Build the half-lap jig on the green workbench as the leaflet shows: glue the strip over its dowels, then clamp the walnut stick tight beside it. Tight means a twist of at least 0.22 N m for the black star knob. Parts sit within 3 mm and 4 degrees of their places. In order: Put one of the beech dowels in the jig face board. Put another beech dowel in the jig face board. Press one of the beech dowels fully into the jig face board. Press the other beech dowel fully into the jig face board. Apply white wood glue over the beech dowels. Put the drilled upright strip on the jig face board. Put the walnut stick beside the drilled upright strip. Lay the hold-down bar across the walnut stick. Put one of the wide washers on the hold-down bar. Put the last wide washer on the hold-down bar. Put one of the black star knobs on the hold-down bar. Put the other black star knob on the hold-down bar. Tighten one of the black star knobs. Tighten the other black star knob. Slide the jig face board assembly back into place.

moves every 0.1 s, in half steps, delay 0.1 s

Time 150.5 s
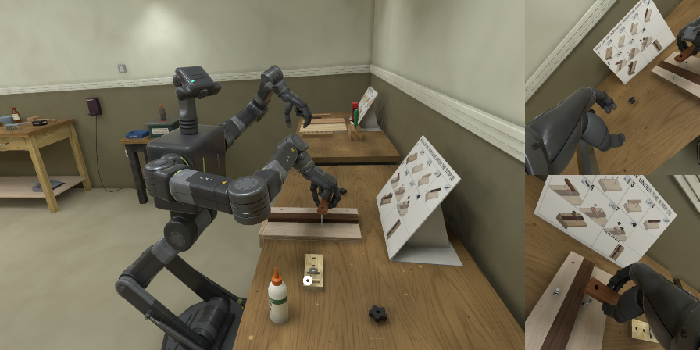C521 R544619494500600499595499470025t515525624i523565625m506565625r490543556l478542551e488581431 L533572580500600500407500536050t515485625i523421625m506421625r490460566l479461560e490566652

R496510550503480500500
R499520520
R499526502500498500500
R497522500
hold
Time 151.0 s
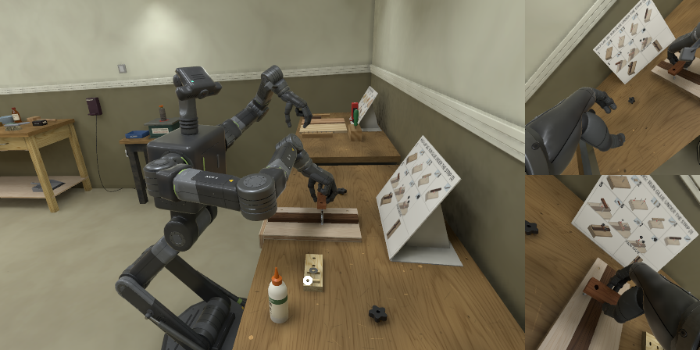C521 R544623503500600500598500482025t515525624i523565625m506565625r490543556l478542551e490584434 L533572580500600500407500536050t515485625i523421625m506421625r490460566l479461560e490566651

R497502500
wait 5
R498498499
hold
R500502500501500498500
R501506498
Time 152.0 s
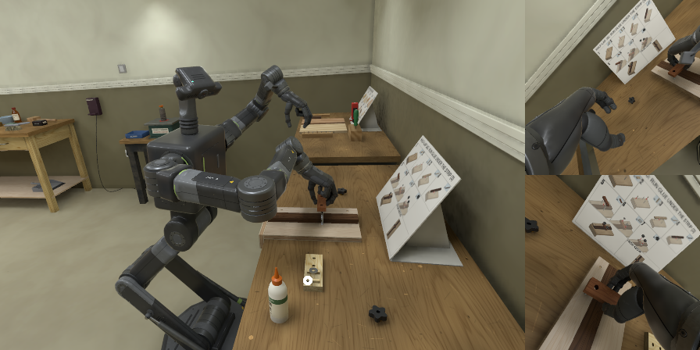C521 R545624503501600500598499482025t515525624i523565625m506565625r490543556l478542551e490585434 L533572580500600500407500536050t515485625i523421625m506421625r490460566l479461560e490566652

R501504498501500498500
R500500497
R498498499
hold
hold
hold
